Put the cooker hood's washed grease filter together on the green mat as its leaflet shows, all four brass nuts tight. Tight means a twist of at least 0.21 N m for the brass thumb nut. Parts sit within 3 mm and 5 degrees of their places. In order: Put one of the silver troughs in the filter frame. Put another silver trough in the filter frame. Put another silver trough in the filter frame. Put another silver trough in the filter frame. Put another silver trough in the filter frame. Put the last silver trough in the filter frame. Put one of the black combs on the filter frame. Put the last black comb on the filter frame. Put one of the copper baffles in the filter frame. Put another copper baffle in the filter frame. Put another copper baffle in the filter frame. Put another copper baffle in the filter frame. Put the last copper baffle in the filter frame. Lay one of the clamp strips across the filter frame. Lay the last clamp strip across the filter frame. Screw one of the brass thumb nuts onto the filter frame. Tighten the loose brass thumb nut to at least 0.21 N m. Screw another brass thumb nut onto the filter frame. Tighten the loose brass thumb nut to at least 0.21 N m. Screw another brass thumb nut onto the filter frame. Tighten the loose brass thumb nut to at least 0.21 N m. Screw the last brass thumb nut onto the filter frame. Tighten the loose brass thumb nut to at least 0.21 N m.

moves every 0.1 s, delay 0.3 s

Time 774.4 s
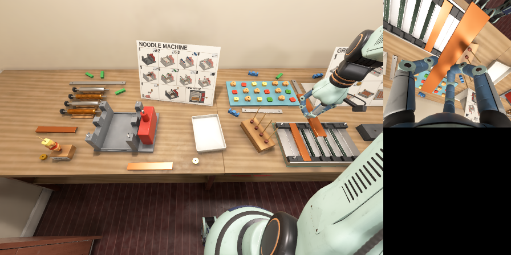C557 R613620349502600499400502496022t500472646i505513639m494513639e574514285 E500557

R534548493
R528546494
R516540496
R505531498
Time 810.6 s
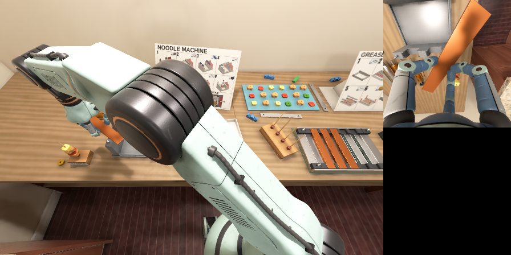C557 R418618328500600500444500417022t500472646i506513640m495513640e492539286 E500557

B501474500
B501473500
B501472500
B501471501
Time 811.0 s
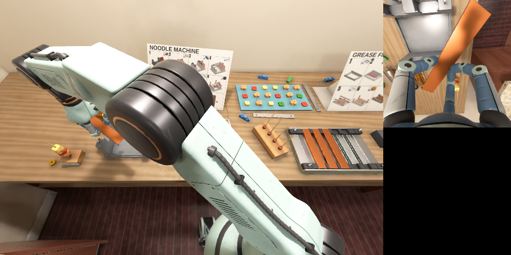C557 R418618328500600500445500417022t500472646i506513640m495513640e492539286 E500557

B501470501
Ri478477476 B501470500
B501468500
B501467500
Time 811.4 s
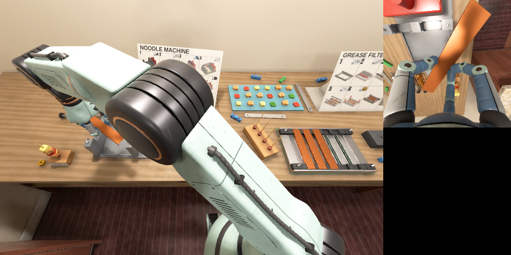C557 R418618328500600500444500417022t500472646i506513640m495513640e493539286 E500557

B501466500
B501466500
B501464500
B501464501
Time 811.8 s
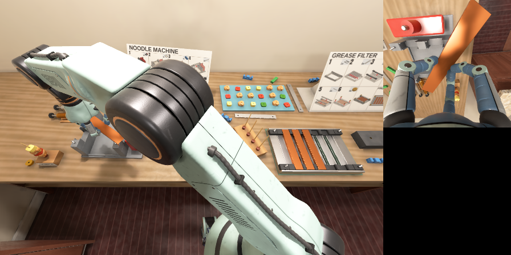C557 R418618328500600500444500417022t500472646i506513640m495513640e493539286 E500557

B501464501
B502463500
B502462500
B501461500
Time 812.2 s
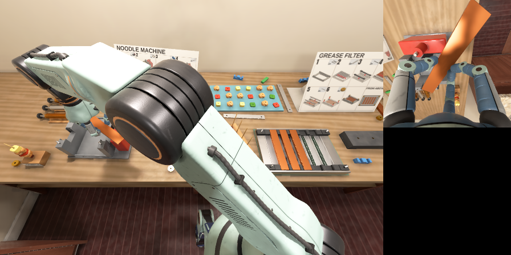C557 R418618328500600500445500417022t500472646i506513640m495513640e492539286 E500557

B501460500
B501460500
B501460501
B501460501
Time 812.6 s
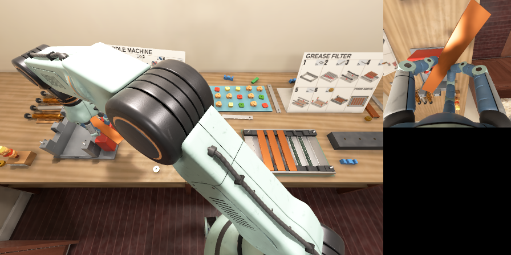C557 R418618328500600500444500417022t500472646i506513640m495513640e493539286 E500557

B502460500
B502458500
B501459500
B501460500
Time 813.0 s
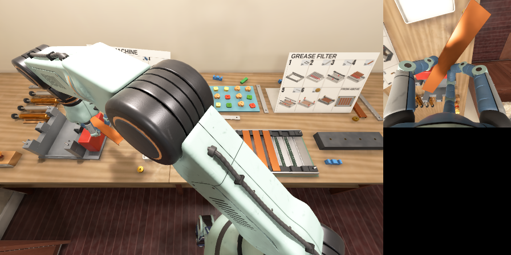C557 R418618328500600500445500417022t500472646i506513640m495513640e492539286 E500557

B501459500
Rt500535482i478476476m521475476 B502459501
B502459501
B501458500
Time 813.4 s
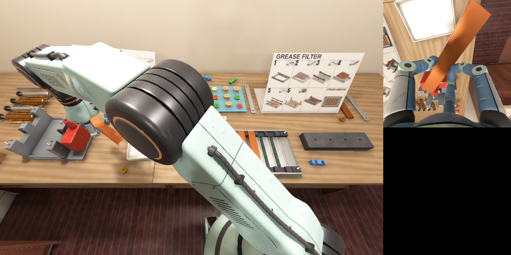C557 R418618328500600500444500417022t500472646i506513640m495513640e492539286 E500557

B501458500
B501458500
B502459500
B502459500
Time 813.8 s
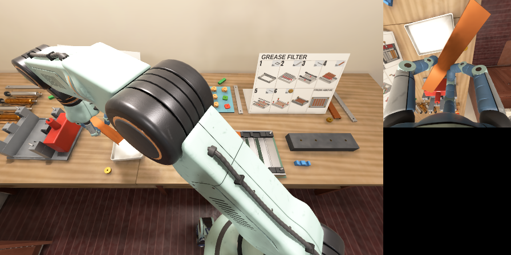C557 R418618328500600500444500417022t500471647i506513640m495513640e493539286 E500557

B501460501
B501461501
B501461500
B501461500
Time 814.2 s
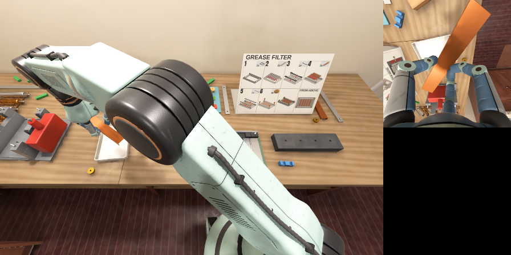C557 R418618328500600500444500417022t500471647i506513640m495513640e493539286 E500557

B501461500
B502462500
B502463500
B501463501
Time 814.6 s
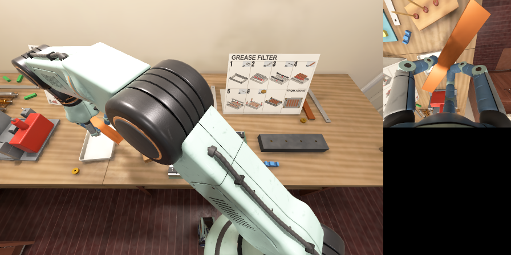C557 R418618328500600500445500417022t500471647i506513640m495513640e493539286 E500557

B501464501
B501465500
B501467500
B501467500
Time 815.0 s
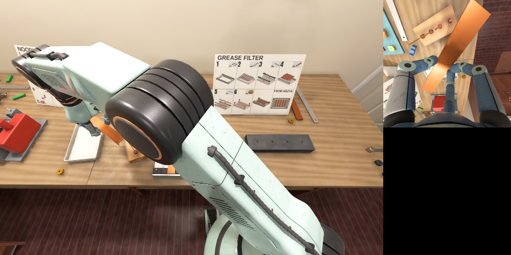C557 R418618328500600500444500417022t500471647i506513640m495513640e492539286 E500557

B501468500
B501469500
B501469501
B501470501
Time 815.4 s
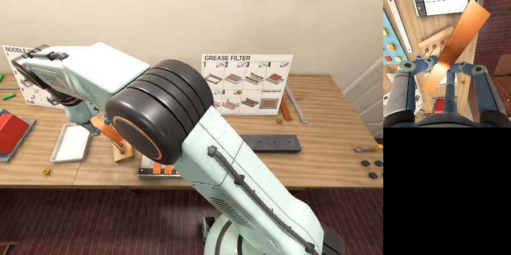C557 R418618328500600500445500417022t500471647i506513640m495513640e493539286 E500557

B501471500
B501473500
B501474500
B501475500
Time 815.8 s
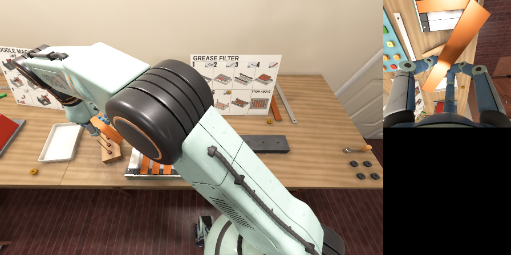C557 R418618328500600500444500417022t500471647i506513640m495513640e492539286 E500557

B501476500
B501477500
B501479500
B500480500
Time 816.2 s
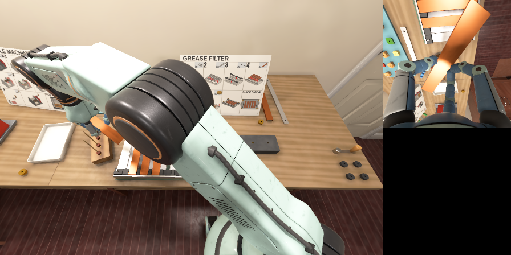C557 R418618328500600500444500417022t500471647i506513640m495513640e492539286 E500557

Ri478477475m521475475 B500481500
B501482500
B501484500
Rt500537481i479477476m520479479 B501485500
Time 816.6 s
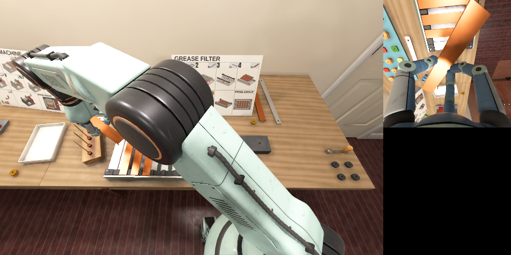C557 R418618328500600500445500417022t500471647i506513640m495513640e492539286 E500557

B500487501
B500488501
B500489500
B500490500
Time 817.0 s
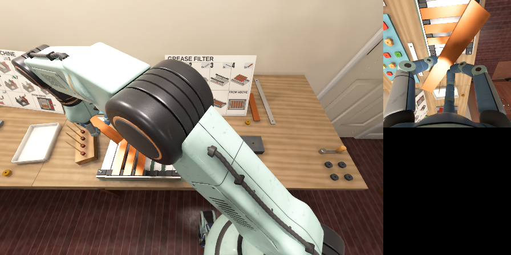C557 R418618328500600500445500417021t500471647i505512639m495512640e492539286 E500557

B500492500
B501494500
B501495500
hold
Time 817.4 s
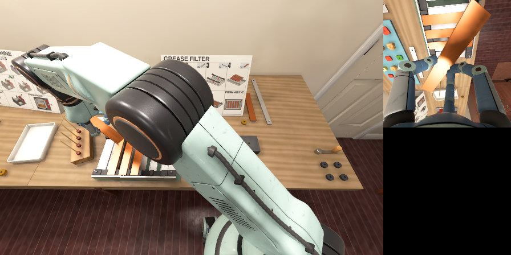C557 R418618328500600500445500417021t500471647i505512639m495512640e492539286 E500557

B500498500
hold
hold
hold
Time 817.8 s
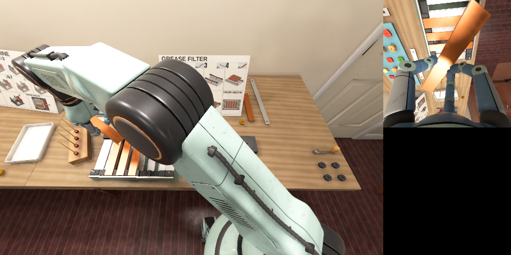C557 R418618328500600500444500417021t500471647i505512639m495512640e492539286 E500557

hold
R511501499500506500500
R524504498500514500500
R534512498500521499500
R538522498500525499500
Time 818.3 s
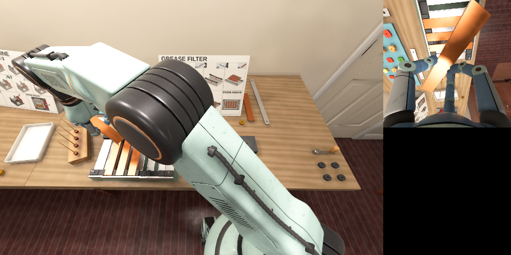C557 R418618328500600500444500417021t500471647i505512639m495512640e492539286 E500557

R534532498501527499500
R529539498501528499500
R523544499501528498500
R519545500501527499500i480476476
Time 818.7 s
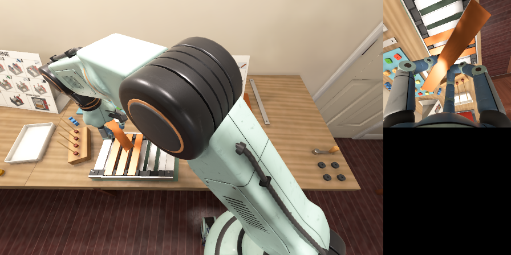C557 R431623328501600500423501436021t500471647i505512639m495512640e500531285 E500557

R515544499501526499500
R511540499501524499500
R505533499501516500500
R501524500500509500500
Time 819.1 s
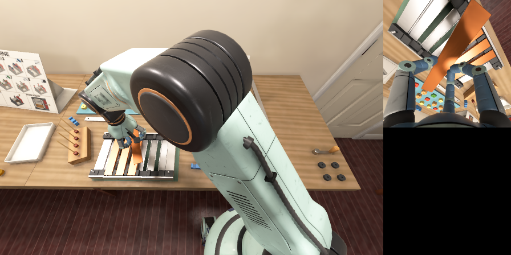C557 R442642328502600501404503472021t500471647i505512639m495512640e501531287 E500557

R500513500500504500500
R500504500
hold
hold
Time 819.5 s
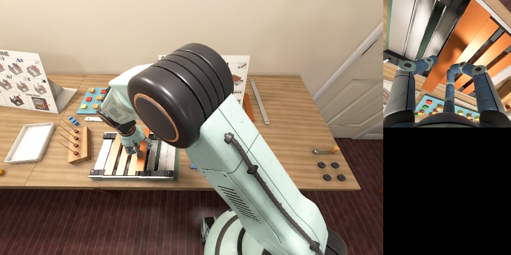C557 R445657327503600501400503499021t500471647i505512639m495512640e498537291 E500557

R503500497
R506501494501500501500
R506502493
R505503495
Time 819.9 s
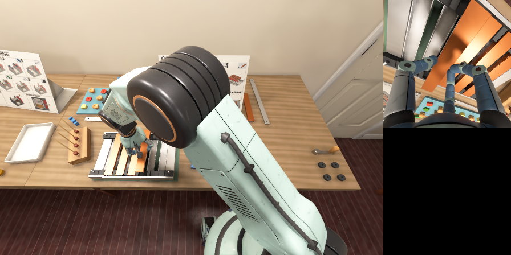C557 R445658327503600501400503499021t500471647i505512639m495512640e497538291 E500557

R502508498
R500512499
R500511500
R500508500
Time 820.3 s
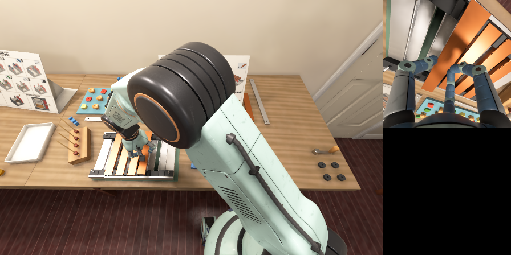C557 R447659325502600502400502499021t500471647i505512639m495512640e499536290 E500557

R500504500
R500503500
hold
hold
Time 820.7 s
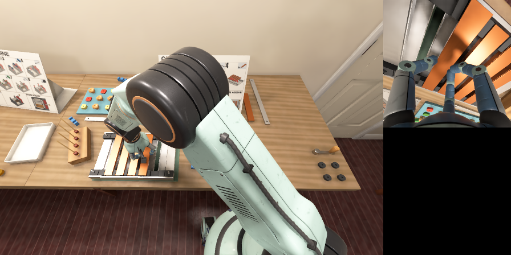C557 R447663325502600502400502499021t500471647i505512639m495512640e497538291 E500557

R501501499t500529487i482482482m516484485
R501500499t500510497i494493496m506494496
Rt500499500i501500500m499500500
R500500499t500497500i503501500m498501500
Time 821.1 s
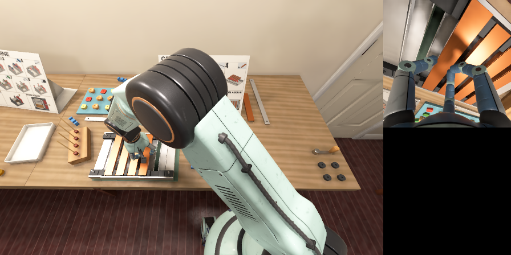C557 R447663325503600502400503499021t500471647i505512639m495512640e497538291 E500557

R500499499t500495500i504502500m496502500
R500497500t500494499i515505504m487504503
R500492500t500497499i520504506m481503505
R500487500t500502500i516502505m484502505
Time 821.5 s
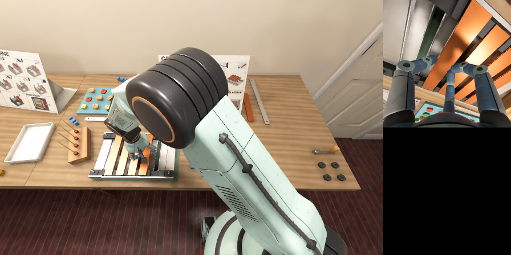C557 R447663325502600502400503499026t500468647i507514640m493514641e497538291 E500557

R500477500i509500503
R500469500m496500501
R500470500m498500501
R500476500
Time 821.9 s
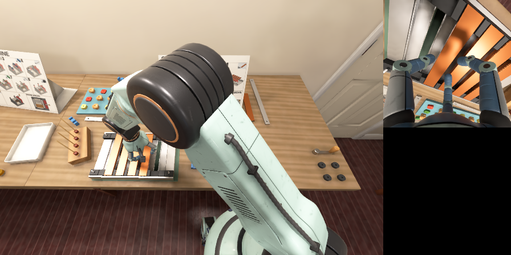C557 R447659325502600502400502499048t500466647i526517646m475517645e498536290 E500557

R500487500
hold
hold
Rm499499500
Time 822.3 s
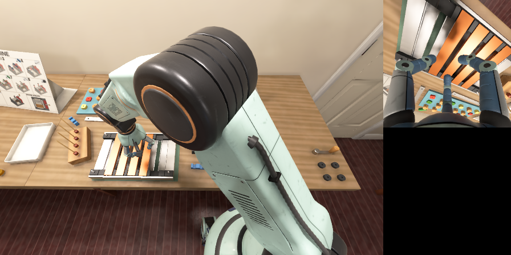C557 R447647325502600502400502499050t500467647i528517646m472517647e503530287 E500557

R501499502501501500500t500496500i504501500m496501500
R507493510501505500500
R516485521500511500500m497502500
R525477533500516501500
R530472541500520501500
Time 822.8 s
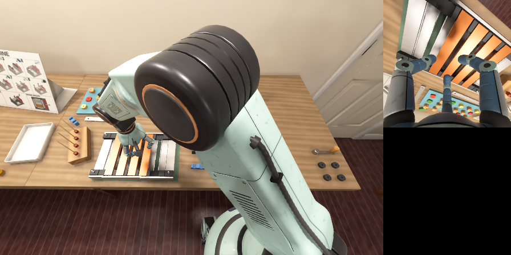C557 R447647325502600502400502499050t500467647i528517646m471517647e503530287 E500557

R533469543500522501500
R533470542500522501500
R534470542500522500500
R537470542500522500500
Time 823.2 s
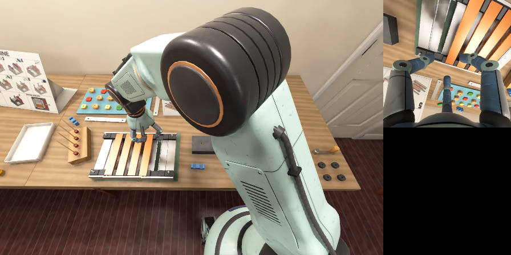C557 R455639336502600502402501518058t500463647i532518647m468518647e511526290 E500557

R540473539501522500500
R544474536501522500500
R547475532500522500500
R551477529500522501500
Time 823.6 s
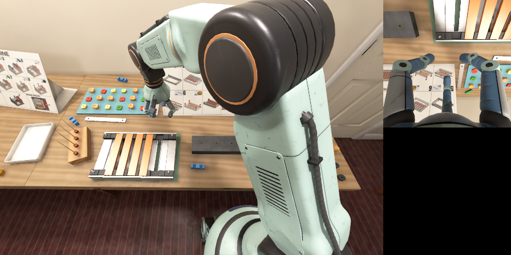C557 R471624357501600501415500553058t500463647i532518647m468519647e520524295 E500557

R554480526500522501500
R555483521500522500500
R557486516500522500500
R560488512500522500500
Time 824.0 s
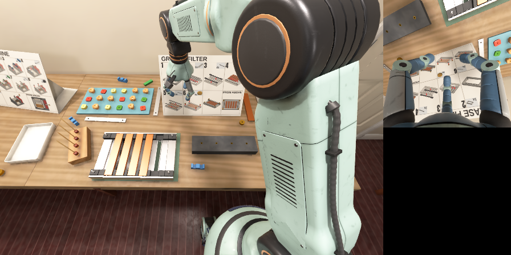C557 R492613372500600501438499578058t500463647i532518647m468519647e530523298 E500557

R562490509500522500500
R562492507500522500500
R562492505499522500500
R561493505499522500500
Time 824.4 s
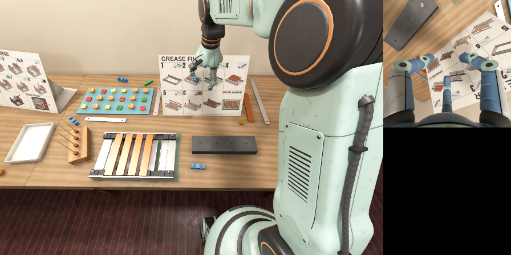C557 R517607380499600501467499594058t500463647i532518647m468519647e541521299 E500557

R563493506499522499500
R563493505499522499500
R562493505500522500500
R561493505500522500500
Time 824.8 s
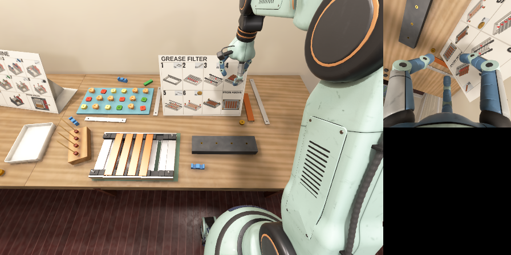C557 R543603384498600500500500600058t500463647i532518647m468519647e551520299 E500557

R561494507499522500500
R561496508499521500500
R561499511499521499500
R560504514499522499500
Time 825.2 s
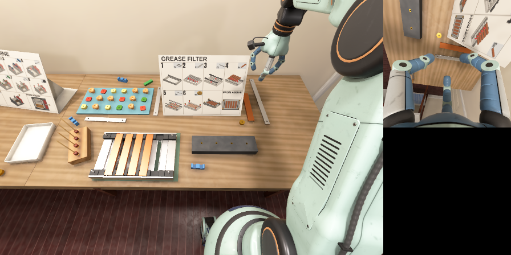C557 R571600387497600500533501594058t500463647i532518647m468519647e562522302 E500557

R552514522499522500500
R541524529499522500500
R520538534499522499500
R497547535500522499500
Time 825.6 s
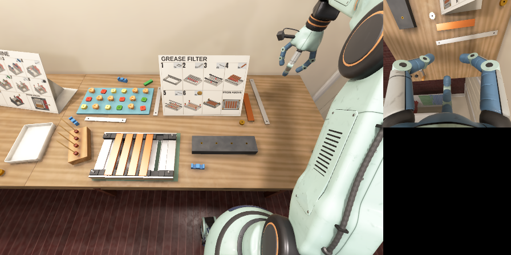C557 R597599392497600499562503578058t500463647i532518647m468519647e574531310 E500557

R478550530500522499500
R468549522500522500500
R461549517500522500500
R459547514500521500500
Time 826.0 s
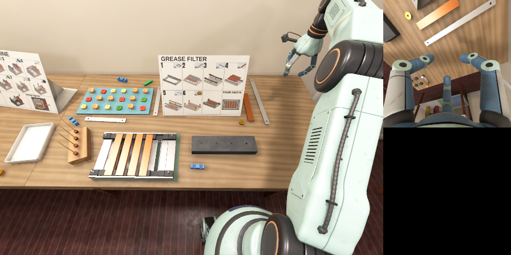C557 R607614405496600498584504553058t500463647i532518647m468519647e581553324 E500557

R460544512500520500500
R466540509499518500500
R477534506500514500500
R488527504500509500500
